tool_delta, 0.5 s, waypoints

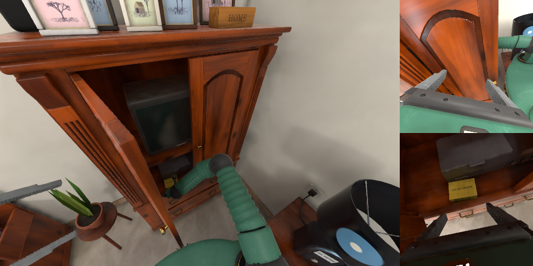R -174 915 420, -21 88 43, 90 0 44, 110. L -313 331 106, 56 47 68, 49 48 -73, 110. Base. Camera 991, 0 67 74, 100 0 0

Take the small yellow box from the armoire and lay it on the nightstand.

R550496559496500506500 L500500500 B500500500
